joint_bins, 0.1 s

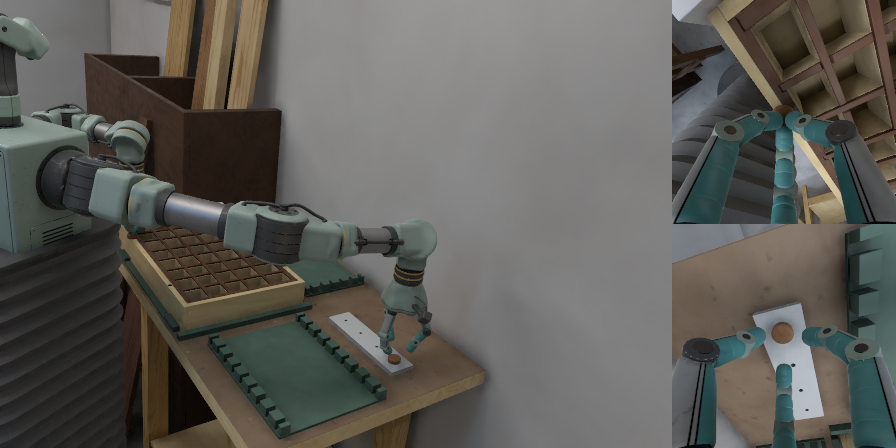R joints 72 82 -78 48 -119 101 8, 329 -760 52, 0 0 -100, -27 96 0, 42, tips 0 -29 147, 25 14 147, -25 14 146. L joints 85 15 -86 121 -131 116 37, 358 5 94, 0 0 -100, 87 -49 0, 4, tips 0 10 147, 9 -5 146, -9 -5 146. Torso joints 379. Base. Camera -691 -1046 715, 85 38 -37, 44 -89 11

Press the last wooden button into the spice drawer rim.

128 128 128 128 128 128 128 75 128 128 128 128 128 128 128 128 128 128 128 128 128 128 128 128 8 128 128 128 128 128 128 128 128 128 128 128 128 128
